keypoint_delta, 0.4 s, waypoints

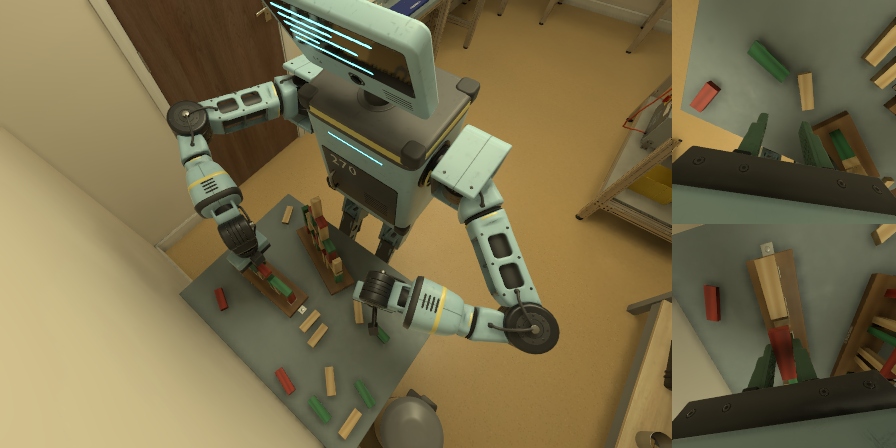R -262 864 353, 1 100 -1, 64 0 77, 24. L 86 898 246, 5 99 13, -94 0 34, 44. Base. Camera 1009, -2 87 50, 100 3 0

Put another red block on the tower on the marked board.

R502534500506500507494500493 L500500500501500500502500501 B500500500
